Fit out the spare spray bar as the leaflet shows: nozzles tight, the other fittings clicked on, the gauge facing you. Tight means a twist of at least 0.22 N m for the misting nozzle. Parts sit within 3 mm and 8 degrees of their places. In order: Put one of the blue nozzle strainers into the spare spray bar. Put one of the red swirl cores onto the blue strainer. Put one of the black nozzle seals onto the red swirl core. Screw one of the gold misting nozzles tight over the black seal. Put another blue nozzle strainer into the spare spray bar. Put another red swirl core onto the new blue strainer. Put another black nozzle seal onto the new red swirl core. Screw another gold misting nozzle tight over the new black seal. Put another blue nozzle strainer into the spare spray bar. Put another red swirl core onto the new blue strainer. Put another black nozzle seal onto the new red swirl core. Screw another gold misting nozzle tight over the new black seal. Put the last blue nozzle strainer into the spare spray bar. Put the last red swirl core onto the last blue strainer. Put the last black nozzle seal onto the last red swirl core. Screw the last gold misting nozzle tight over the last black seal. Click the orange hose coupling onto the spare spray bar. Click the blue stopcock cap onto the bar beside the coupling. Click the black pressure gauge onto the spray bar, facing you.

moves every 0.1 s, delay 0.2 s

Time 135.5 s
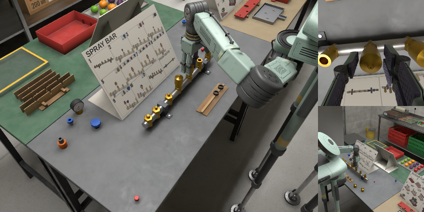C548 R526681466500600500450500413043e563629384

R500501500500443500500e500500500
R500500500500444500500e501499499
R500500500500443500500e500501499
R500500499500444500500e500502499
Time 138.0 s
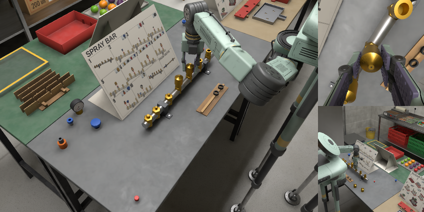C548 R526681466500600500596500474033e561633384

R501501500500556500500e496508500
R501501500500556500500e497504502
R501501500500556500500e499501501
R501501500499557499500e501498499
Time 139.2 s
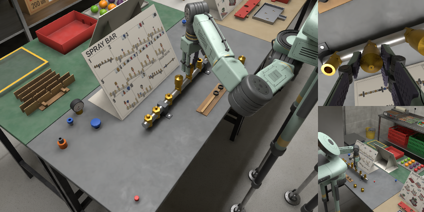C548 R526681466500600500408500460033e559638384

R500501500500557500500e500498502
R500501500500556500500e500500500
R500501500500555500500e501498500
R500500500500556500500e498503501
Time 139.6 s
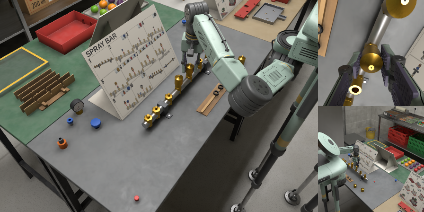C548 R526681466500600500409500541033e559638384

R500500500500556500500e500500500
R500500500500556500500e500500500
R500501500500556500500e501498500
R500501500500556500500e499503500
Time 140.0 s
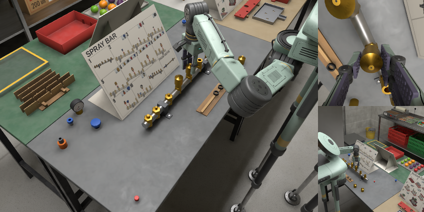C548 R526681466500600500469500595033e558638384

R500501500500555500500e499502500
R500500500500555500500e496508501
R500501500500557500500
R499501500500553500510e489523503
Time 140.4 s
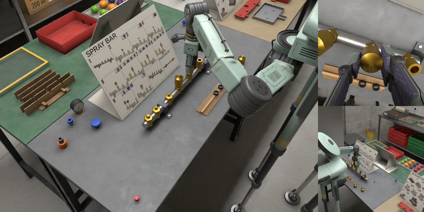C548 R526681466500600500549500587033e558640384

R500501500500533500500
hold
hold
R499500500500496500500
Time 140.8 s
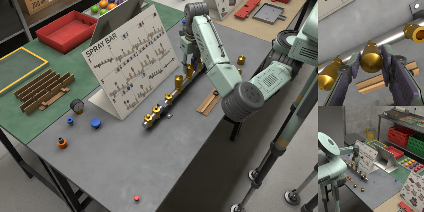C548 R526681466500600500590500544041e555646385

R500500500500477500500e504489500
R500500500500456500500e509480498
R500500499500446500500e512475498
R500500500500445500500
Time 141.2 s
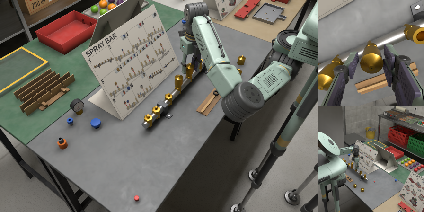C548 R526682466500600500577500563043e557642384

R500499500500445500500e512475500
R500499500501445500500e514473501
R500499499500444500500e510483500
R501500499500444500500e505492500
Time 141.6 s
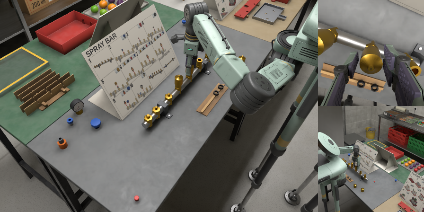C548 R526681466500600499507501600043e562631384

R500500500500444500500e500501499
R500500501500445500500e500499500
R500500501500444500500e500500500
R500500500500444500500e499502500
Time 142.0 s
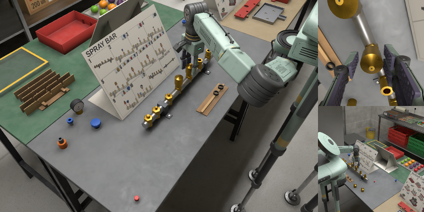C548 R526681466500600500431500573043e563629384

R501500500500445500500e501499500
R501500500500448500500e499503499
R500500500500466500500e497506499
hold
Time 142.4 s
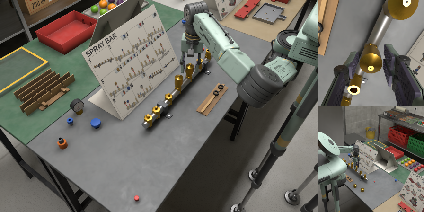C548 R526681466500600500400500499043e563629384

hold
R500500500500500500481
hold
hold
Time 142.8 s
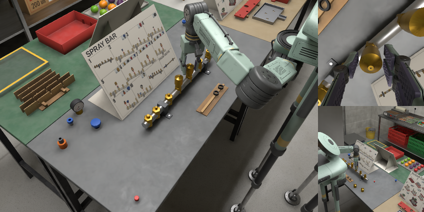C548 R526681466500600500402500479043e562631384

hold
hold
hold
R500500500
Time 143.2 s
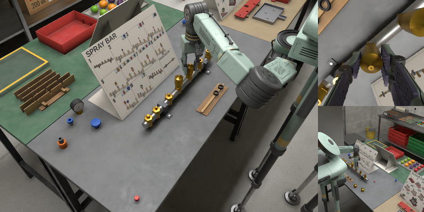C548 R526681466500600500402500479033e562631384

hold
R500500500500504500500
R500500500500522500500
R500500500500541500500e490520499
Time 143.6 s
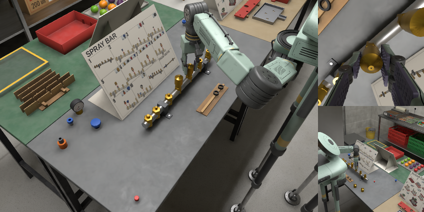C548 R526681466500600500402500479032e562631384

R500500500500550500500
R500501500500552500500e494513500
R499501500500553500500e498504500
R499501500500552500500e502496499
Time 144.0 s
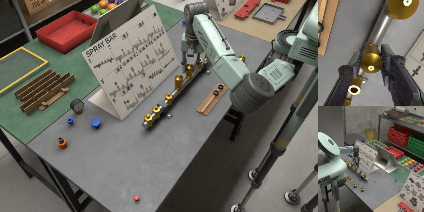C548 R526681466500600500408500539032e558639384

R500501500500552500500e500500500
R500501500500552500500e501499500
R500500500500552500500e499503500
R500500500500550500500e501499499
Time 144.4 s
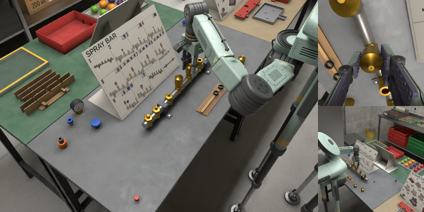C548 R526681466500600500462500592032e558638384

R500500500500539500500e502497499
R500500500500528500500
R500500499500524500500e499504499
R500500499500523500500e504494499
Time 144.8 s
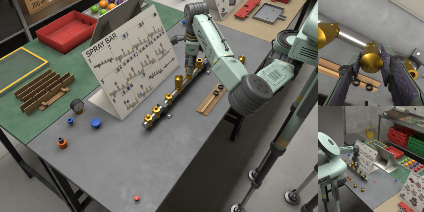C548 R526681466500600500525500597032e558639384

R500500499501518500500e505493499
R500500499500512500500
R501500499500509500500
R501500499500508499500
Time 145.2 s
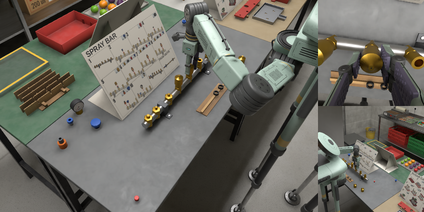C548 R526681466500600500550500586033e559637384

R501500499500508499500
R501500499499508500500
hold
hold
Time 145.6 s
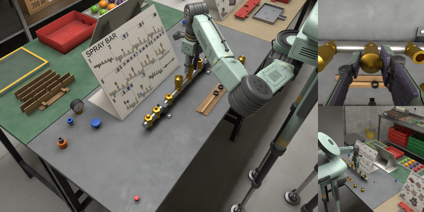C548 R526681466500600500559500580033e558639384

R500500500500500500500
hold
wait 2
R500500500500500500515
hold
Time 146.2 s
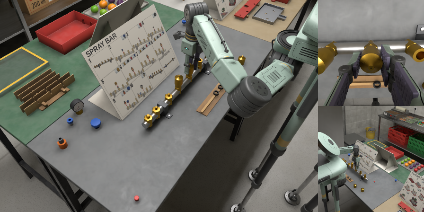C548 R526681466500600500561500579032e558639384

hold
hold
R500499500500500500494
R500492499
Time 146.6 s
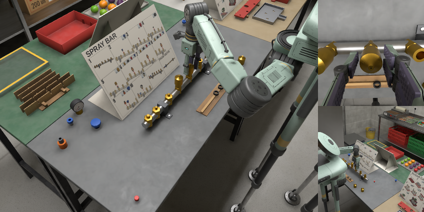C548 R526681466500600500561500579048e558639384

R499483499499500500500
R500477501e500486505
R501474504500499500500e500483507
R502476513500497500500e495482513
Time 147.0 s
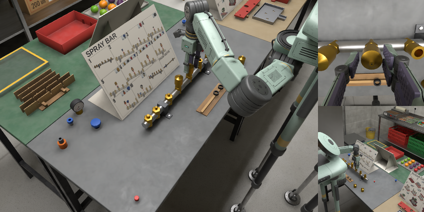C548 R526677466500600500561500579041e558636385

R501481524500496500500e489482520
R501488538500495500500e482480529
R501495548500494500500e478481536
R501502552500492500500e476484540
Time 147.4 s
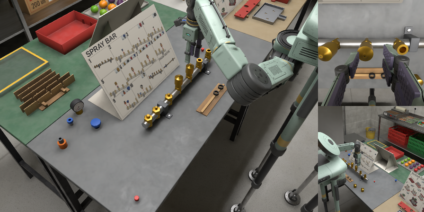C548 R526667474500600500558500582041e554628393

R500508553500492500500e474493542
R501511552501492500500e471505543
R501514553501491500500
R501513553501490500500e477505546
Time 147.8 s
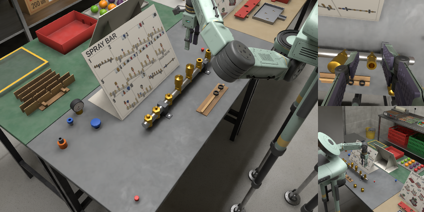C548 R527669496500600499548501588041e542625412

R500511554501490501500e477510550
R501511555501490501500
R502512555501490501500
R502510554501489501500e493500551
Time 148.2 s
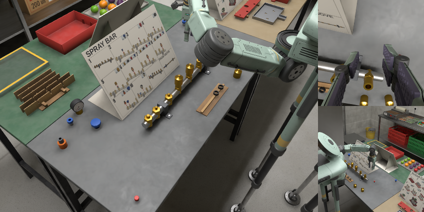C548 R527673519500600499535500594041e533628433

R502509554501489500500e497499551
R501510552501490500500e500500550
R501510552501491501500
R500511552501491501500
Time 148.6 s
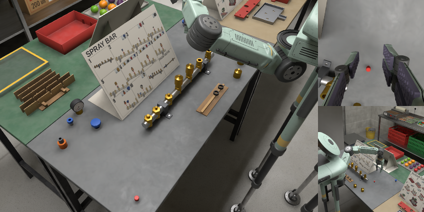C548 R528678542501600499520501598041e532628455

R500512552501491501500e506508551
R501513551501491501500e510508550
R502512553501491501500e514510552
R503515550501493500500e515514549
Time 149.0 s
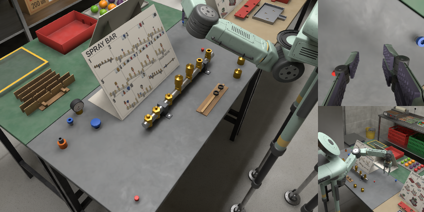C548 R529682564500600499507501600041e535631478

R503519547501494500500e517516547
R501522536500495501500e515516536
R500521522500496501500e509513521
R499514510501498501500
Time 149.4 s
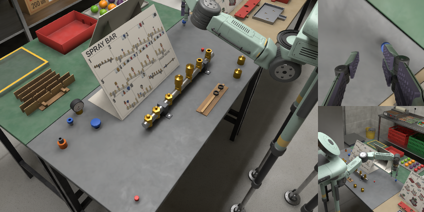C548 R530689585501600499497501600041e542637497

hold
R499502500
hold
hold
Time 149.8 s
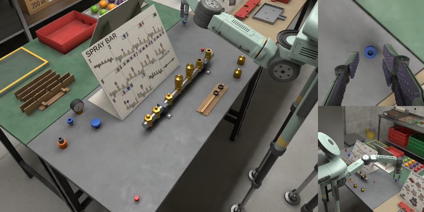C548 R530693589500600500494500600041e542639500

hold
R500504499500500500493
R499508498
R499509499
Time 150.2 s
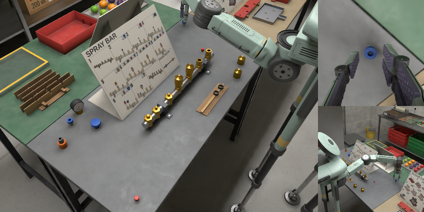C548 R530694588500600500494500600040e542640499

R499508500
R500505500
hold
hold
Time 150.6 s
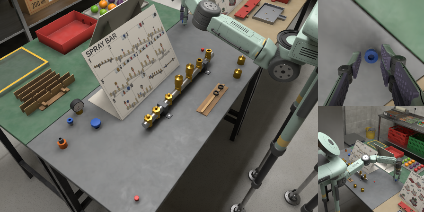C548 R530698588500600500494500600034e541641499

R500500500500500500484
hold
R499500499
hold
R500500500
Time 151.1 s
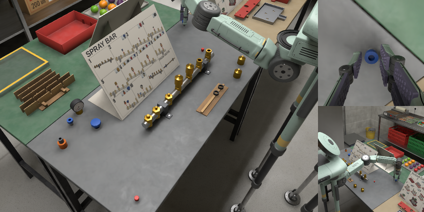C548 R530698588500600500494500600025e541641499

hold
R500500500500500500495
hold
R500500500
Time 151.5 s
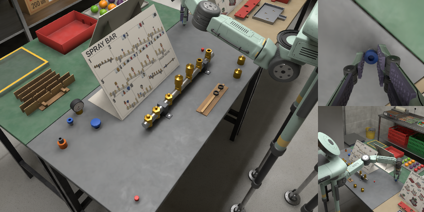C548 R530698588500600500494500600021e541641499

hold
hold
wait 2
R500491498
R500483495
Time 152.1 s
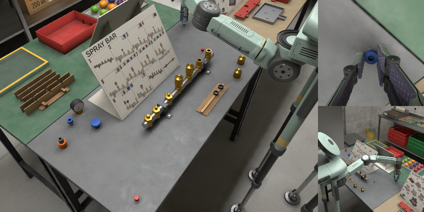C548 R530698588500600500494500600021e541641499

R500480482e494485482
R502482469500499500500e488481467
R503482458500498499500
R504482452500497499500
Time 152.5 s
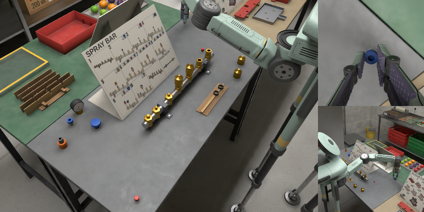C548 R530690581499600500493500600021e539636491

R505485449499497499500
R506489448499497499500e487497451
R506489446499497499500e489501449
R505489446499497499500e494497449
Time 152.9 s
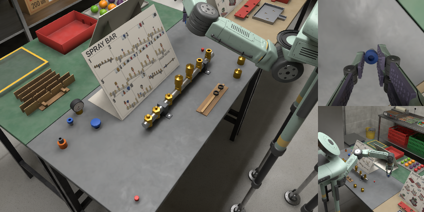C548 R532684560499600501489499599021e532631469

R505488447499497499500e499493450
R505488449499496499500e502492452
R503488450499496499500e505494453
R502488451499497499500e507496455
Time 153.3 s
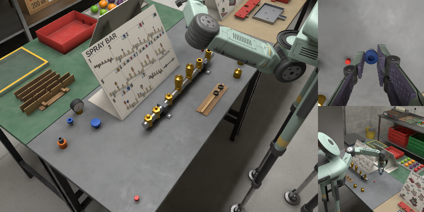C548 R534679537499600501484499599021e531629447

R502488451499497500500e510497454
R503487449499497500500e513497453
R504487449499497499500e515499454
R504487450499497499500e517501455
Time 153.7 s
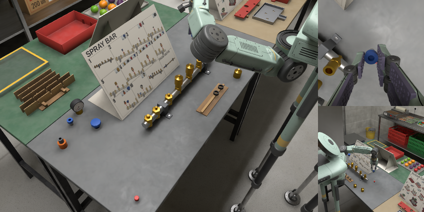C548 R535673516499600501479499598021e535627426

R504488450499497499500e520502455
R505490450499497499500e521506456
R505494454e524503459
R504499463e523500467
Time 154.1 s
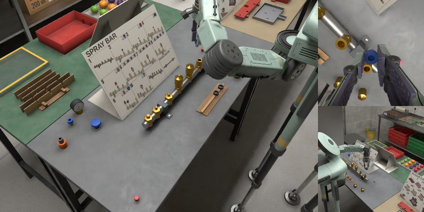C548 R537668495500600501475499597021e544629407

R502506479499499500500
R501511490
R500509497
hold
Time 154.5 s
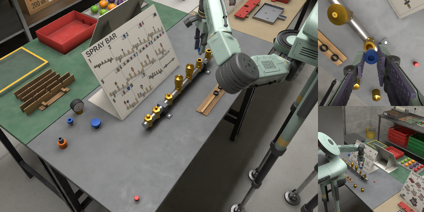C548 R538670484500600500474500596021e550630397

hold
hold
R500501500
R500503500
R500505500
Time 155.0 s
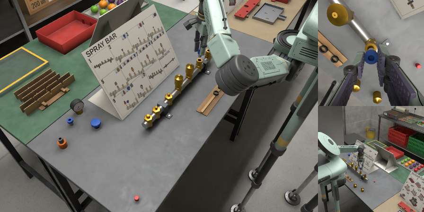C548 R538671484500600500474500596021e550630396

R501505500
R501505500
R500505500
R500506500
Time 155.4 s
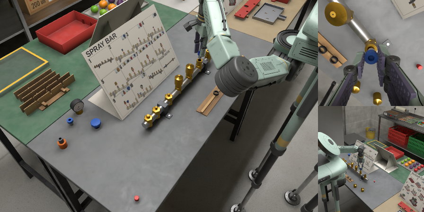C548 R539673484500600500474500596021e549632396

R500506500
R500506500
R500505500
R500505500
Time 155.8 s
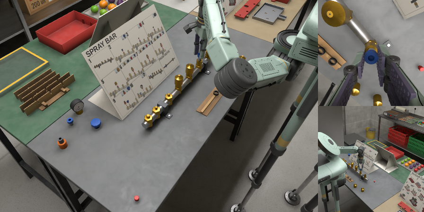C548 R539676484500600500474500596021e549633396

R500505500
R500505500
R500505500
R500506500
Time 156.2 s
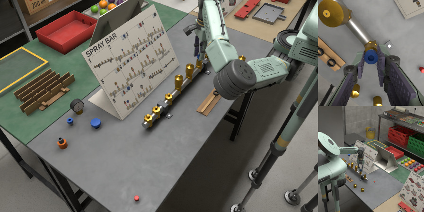C548 R539678484500600500474500596021e549634396

R500506500
R500506500
R500505500
R500504500
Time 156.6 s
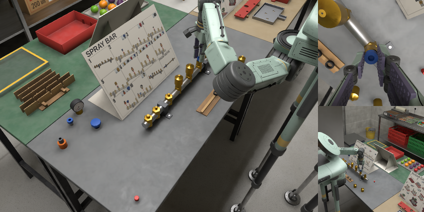C548 R539681484500600500474500596021e548636395

hold
hold
R500500500
hold
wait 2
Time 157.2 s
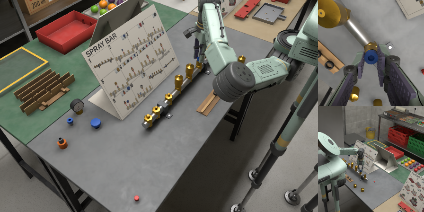C548 R539681484500600500474500596021e548636395

R499500500500500500515
hold
hold
hold
hold
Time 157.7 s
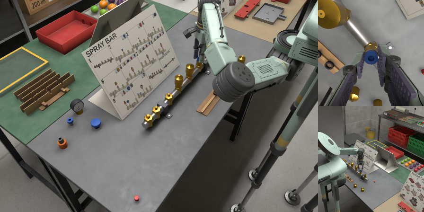C548 R538681484500600500474500596029e548636395

hold
R501497500500500500497
R501490501
R501483501500498499500
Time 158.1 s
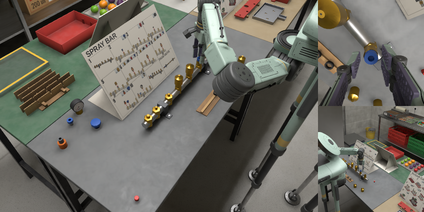C548 R538680484500600500474500596036e548636395

R501478500500493499500e505485502
R500475499500489500500e508481501
R500477499500489500500e507483501
R500482500500491500500
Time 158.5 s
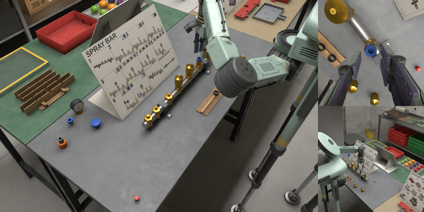C548 R539671484500600500465500594033e550630396

R500491500500495500500
hold
hold
hold
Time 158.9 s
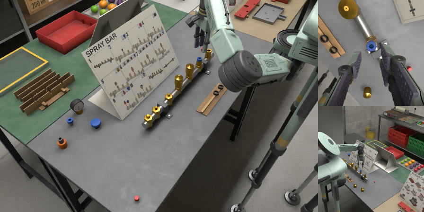C548 R539666484500600500457500590033e551627397

hold
hold
R500501500
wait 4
B500503500
B500507500
B499512500
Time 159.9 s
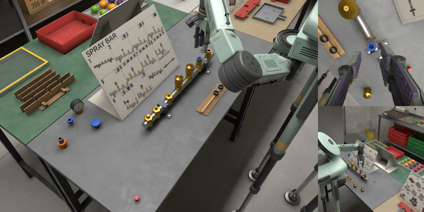C548 R539667484500600500457500590033e551627396

B499517500
B498521499
B498524499
B498527499
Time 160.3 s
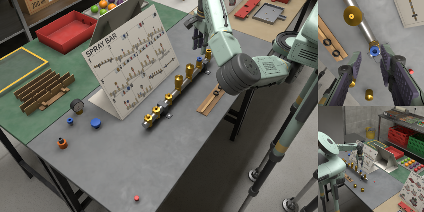C548 R536667479500600500457500590033e548627391

B498531499
B498534499
B498537499
B498539499
